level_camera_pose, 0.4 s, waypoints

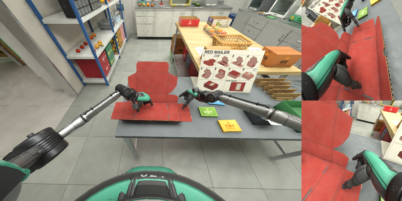R 215 541 441, -48 87 -1, 0 1 100, 62, tips 15 -6 125, 15 98 126, 6 43 74, -10 40 66, -22 39 59. L -37 539 386, 0 100 0, -87 0 -50, 63, tips 15 6 124, 15 -100 126, 6 -44 74, -10 -40 66, -22 -39 60. Base. Head 1 47. Camera 578, 0 77 64, 100 0 0
R554635360452587499500501600062t500500500i500500500m500500500r500500500l500500500 L491635347500600500413500450063t500500500i500500500m500500500r500500500l500500500 B500500500 E500500

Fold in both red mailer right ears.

R553639366450587502504500600062t500500499i500502499l500500499 L491641347500600500413500450063
